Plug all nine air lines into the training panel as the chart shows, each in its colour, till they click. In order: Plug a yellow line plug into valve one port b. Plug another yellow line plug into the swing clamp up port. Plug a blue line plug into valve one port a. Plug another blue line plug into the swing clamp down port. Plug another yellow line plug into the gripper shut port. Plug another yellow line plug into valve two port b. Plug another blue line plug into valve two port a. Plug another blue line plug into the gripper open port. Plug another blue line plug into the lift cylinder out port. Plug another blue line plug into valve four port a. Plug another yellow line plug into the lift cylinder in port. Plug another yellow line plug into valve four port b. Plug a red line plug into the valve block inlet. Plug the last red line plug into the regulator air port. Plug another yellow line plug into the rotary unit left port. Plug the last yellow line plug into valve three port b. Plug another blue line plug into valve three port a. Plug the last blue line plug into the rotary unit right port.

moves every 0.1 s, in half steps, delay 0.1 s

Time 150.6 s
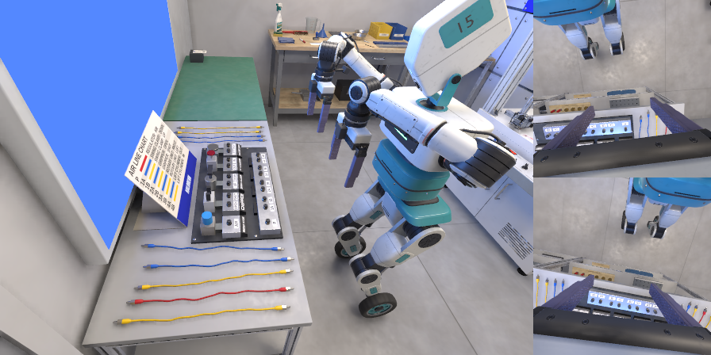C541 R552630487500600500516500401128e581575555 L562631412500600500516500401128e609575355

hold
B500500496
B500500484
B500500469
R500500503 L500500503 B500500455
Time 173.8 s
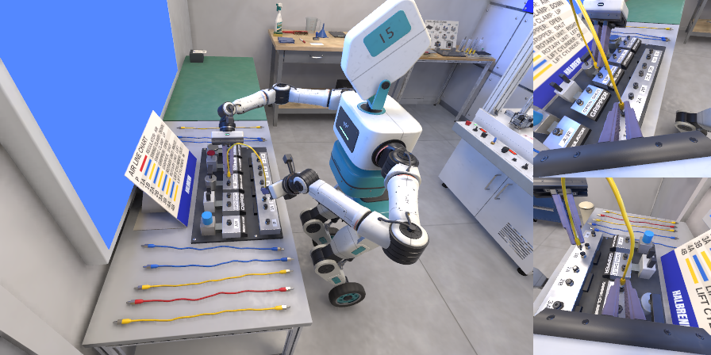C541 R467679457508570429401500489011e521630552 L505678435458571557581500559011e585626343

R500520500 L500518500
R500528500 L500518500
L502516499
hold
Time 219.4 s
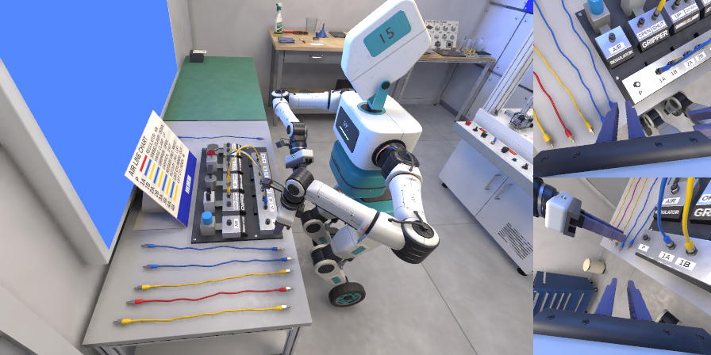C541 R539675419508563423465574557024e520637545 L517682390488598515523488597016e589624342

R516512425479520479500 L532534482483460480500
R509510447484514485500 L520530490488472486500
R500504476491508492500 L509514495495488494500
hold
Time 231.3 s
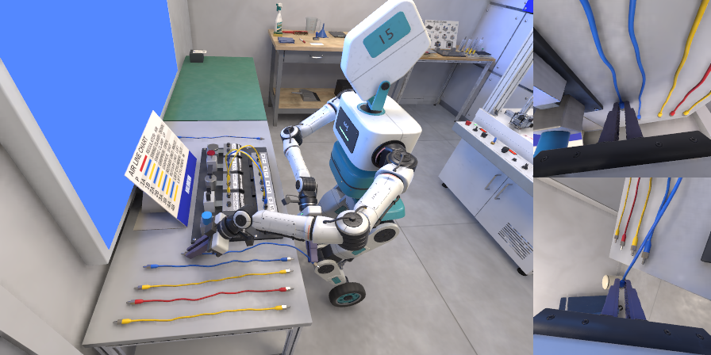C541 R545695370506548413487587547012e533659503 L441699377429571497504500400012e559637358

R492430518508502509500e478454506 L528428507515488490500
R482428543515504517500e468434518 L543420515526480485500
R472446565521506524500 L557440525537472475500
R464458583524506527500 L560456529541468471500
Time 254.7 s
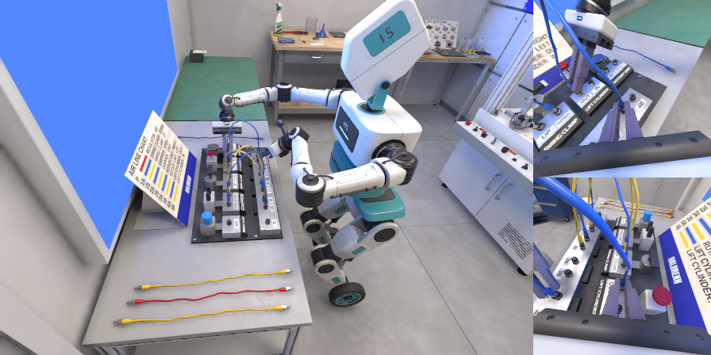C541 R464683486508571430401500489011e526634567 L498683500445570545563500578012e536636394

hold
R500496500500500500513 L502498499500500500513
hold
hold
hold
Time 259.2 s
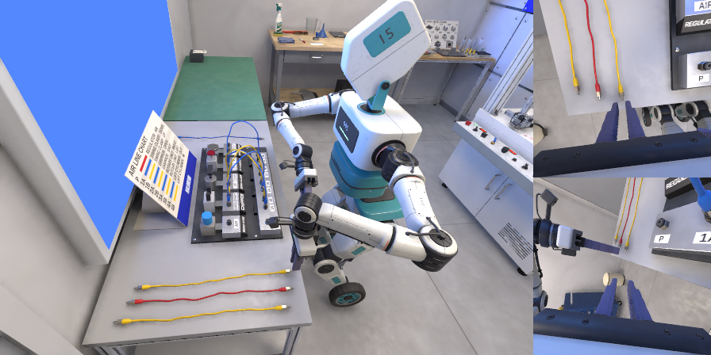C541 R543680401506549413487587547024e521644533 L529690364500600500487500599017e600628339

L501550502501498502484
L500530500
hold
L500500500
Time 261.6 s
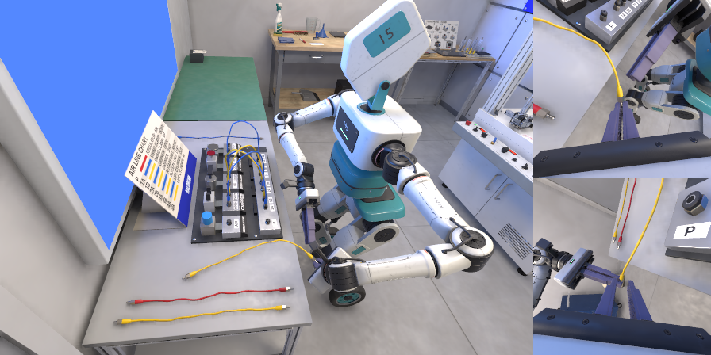C541 R544690384506549413487587548024e525650516 L550699372501579561567454558005e622627339

R501510480500500500503
R501518459
R503522452
R503522458e517504459
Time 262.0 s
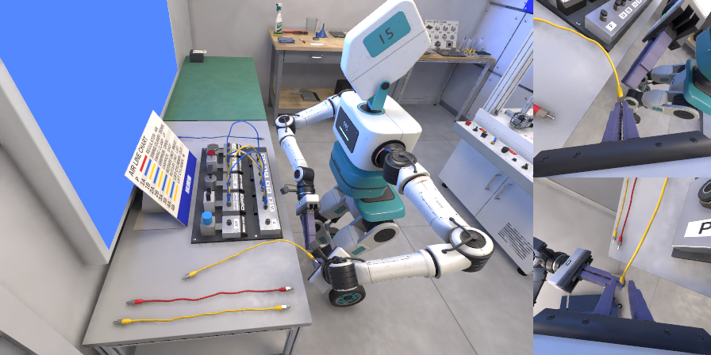C541 R545692379506549413487587548027e526650512 L550699372501579561567454559005e622627339

R503514476e510500475
hold
hold
R500500500500500500473
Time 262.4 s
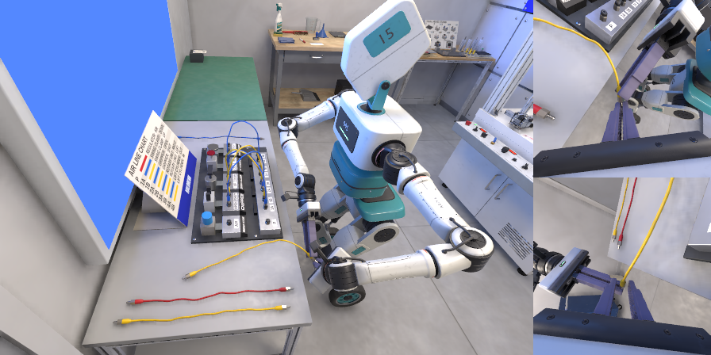C541 R545695374506549413487587548027e528651506 L550699372501579561567454558005e622627339

hold
hold
hold
hold
hold
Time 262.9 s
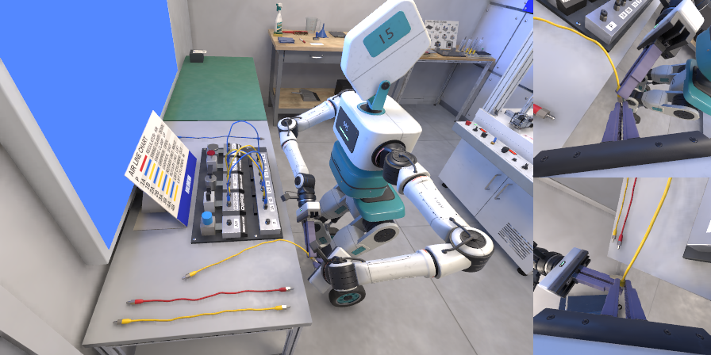C541 R545695374506549413487587547012e528651506 L550699372501579561567454559005e622627339

hold
hold
hold
L500500500498500501514
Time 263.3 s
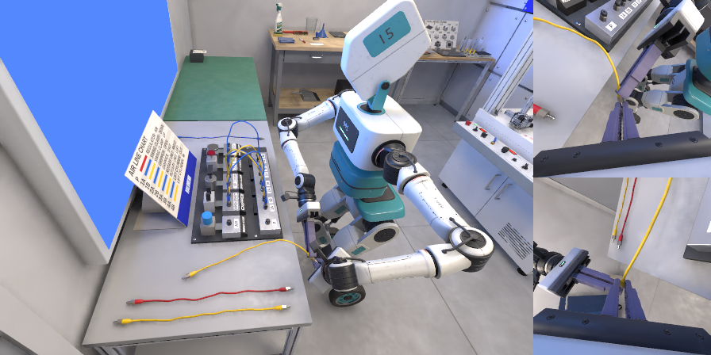C541 R545695374506549413487587548012e528651506 L550699372501579561567454558005e622627339

hold
hold
hold
hold
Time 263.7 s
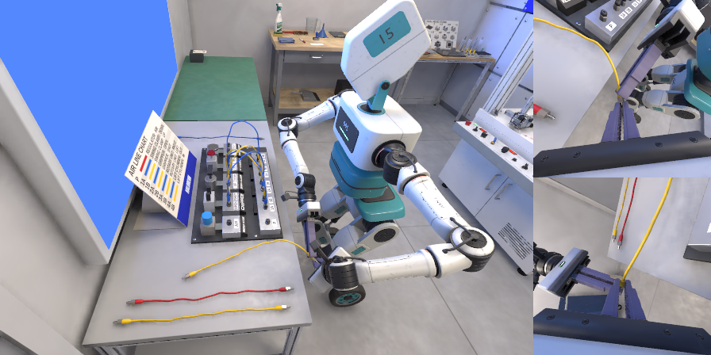C541 R545695374506549413487587548012e528651506 L550699372500579561567455559017e622627339

hold
L491490489497508503505
L471472470488520508500
L450464461478532511500
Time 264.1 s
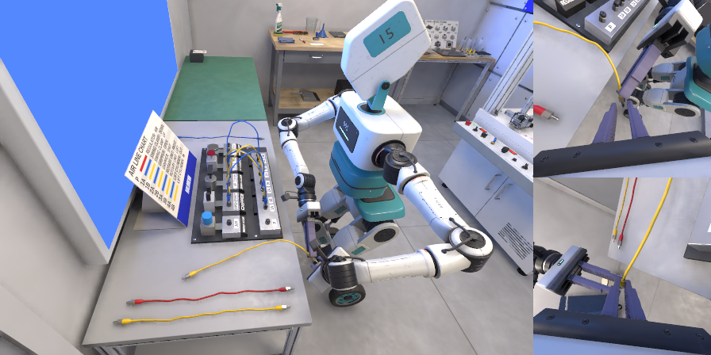C541 R545695374506549413487587548012e528651506 L549697370502581559570457557024e622627339

L436468463471540515500
L428478470469544519500
L425484475468546521500
L422488478466546519500e427496505
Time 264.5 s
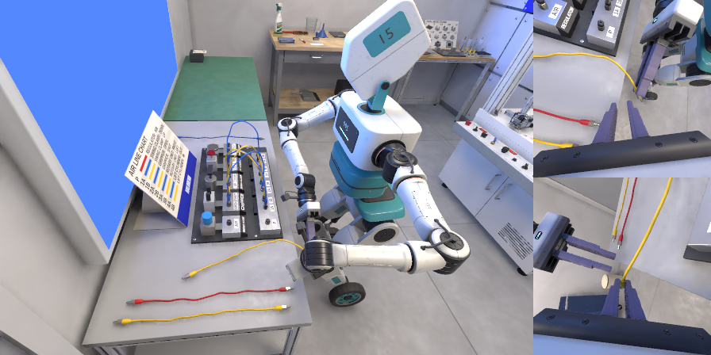C541 R545695374506549413487587548012e528651506 L537692363506590543587475542024e608629338

L421488479468546521500e430492508
L419490484468546521500e438494512
L416492486466546522500e442496513
L412490487466546522500e445492516
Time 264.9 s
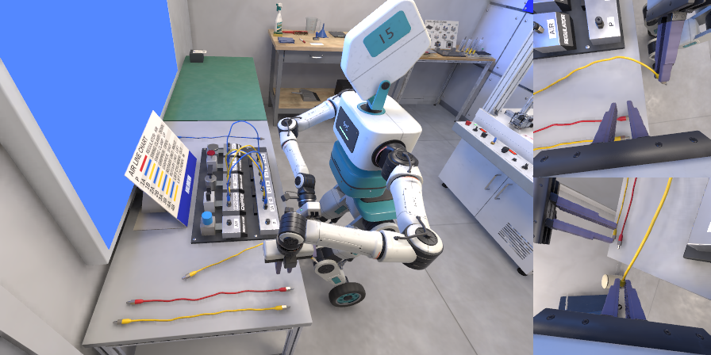C541 R545695374506549413487587548012e528651506 L517689358501599514600498508024e592628340

L409490490468546521500
L401490494467544523500
L397490498467544523500
L391488500466544522500
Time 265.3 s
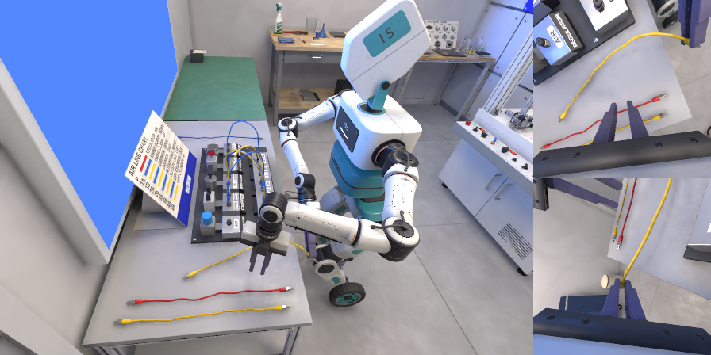C541 R545695374506549413487587548012e528651506 L496686356486599492595511472024e580627345

L384486504465544523500
L382482508465542523500
L383480507465542523500
L388484506463542522500e458496531
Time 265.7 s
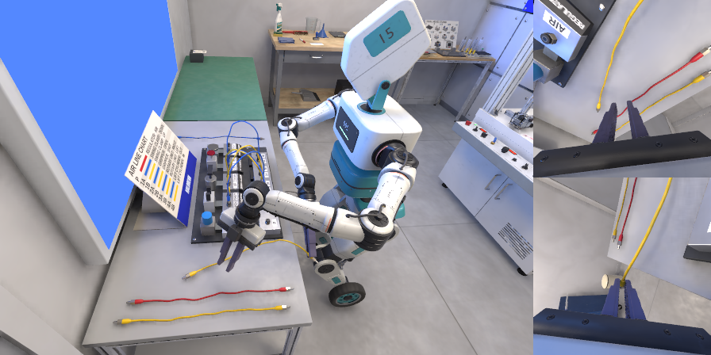C541 R545695374506549413487587548012e528651506 L471683357465590475579513440024e568627351

L396488503463542522500
L411496501465540520500
L432514499469534519500
L456518499479524513500
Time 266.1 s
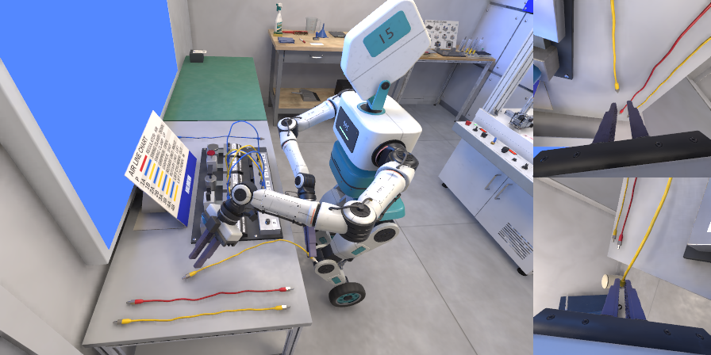C541 R545695374506549413487587548012e528651506 L450681358444576466555503416024e559627357

L483512499492512507500
L497504500
hold
hold
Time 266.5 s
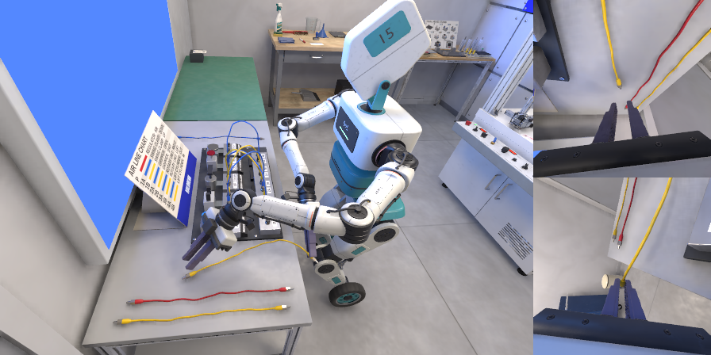C541 R545695374506549413487587548012e528651506 L446683358438571466548500412024e559629358

hold
L500534500
L501566502
L501578502
L500566500
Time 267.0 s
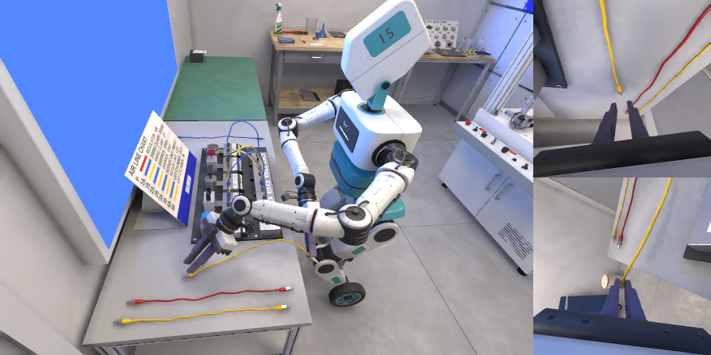C541 R545695374506549413487587548012e528651506 L446688358438571466548500412024e559632358

L498540501
L500514500
hold
L502502499500500500493
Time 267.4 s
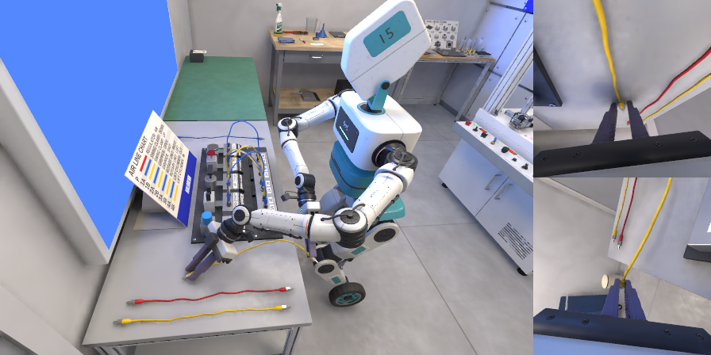C541 R545695374506549413487587548012e528651506 L446699358438571466548500412024e558636359

hold
hold
hold
L500502503500500500493
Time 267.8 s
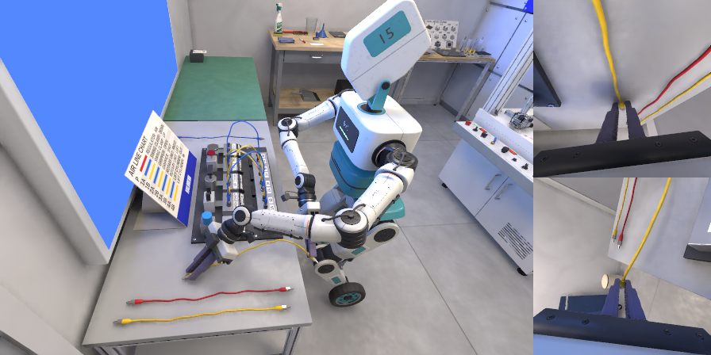C541 R545695374506549413487587548012e528651506 L446699358438571466548500412017e558636359

hold
L500502503500502500496
L498502501
L498502501502500499496
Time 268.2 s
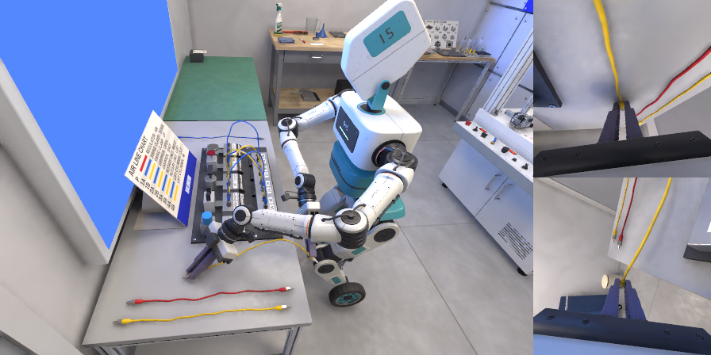C541 R545695374506549413487587548011e528651506 L446699358438570466548500412012e558636359

hold
L498502501500500500500
hold
hold
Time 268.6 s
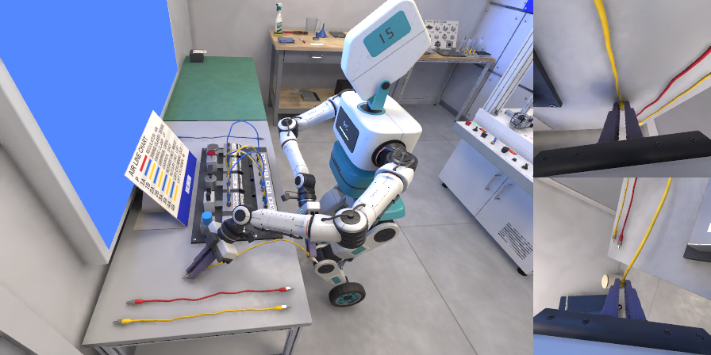C541 R545695374506549413487587548011e528651506 L446699358438571466548500412012e558636359

R498466507501498507500 L510462505506494500500
R498432515502492514500 L523422514514488501500
R496422538505484527500e470404521 L541396525527478503500
R491428559509476540500 L557398535538468504500
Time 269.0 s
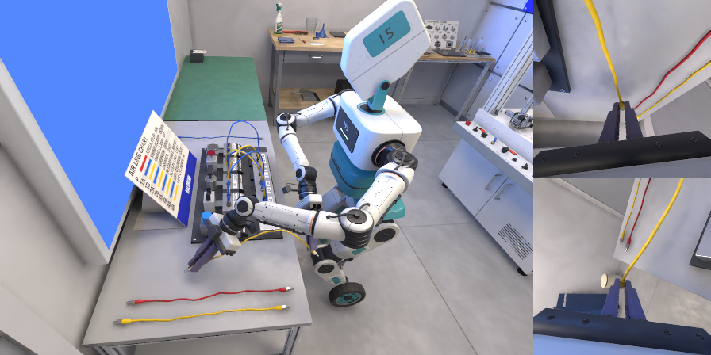C541 R545685377506550414478585548011e526646508 L450688360439572468553507416012e560633357

R482434577511474546500 L567404545542464503500
R478434586511474546500 L570410555542464503500
R473436593511476543500e497384575 L572418564542464503500
R465438597512476540500e508388581 L574424568540466503500
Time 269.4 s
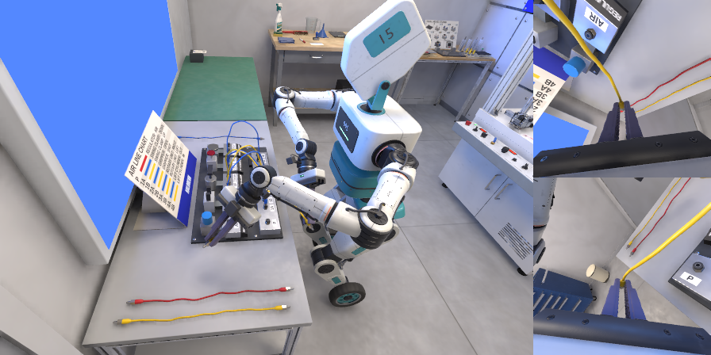C541 R540670394502558418443568546011e521621519 L464668371444579476572532438012e567625352

R461440601512478538500e514410592 L573430574538468501500
R458440601511480533500e516438597 L571436581537468500500
R454442602509482532500e519462600 L570442585534470499500
R451442602509484529500 L568446587531472499500e494470508
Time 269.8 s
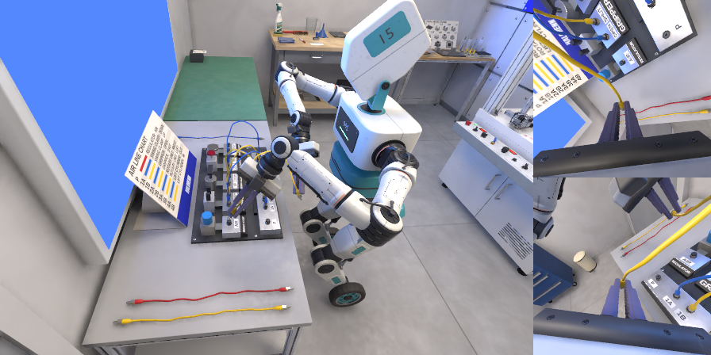C541 R532657416498564423420545540011e523602538 L480653387447584485583547469012e570621350

R448446602510486526500 L565454589530472500500
R447448600507486523500 L564458593530472500500
R441450600507488520500 L561464596528474499500
R440452601509490519500 L559466600528476499500
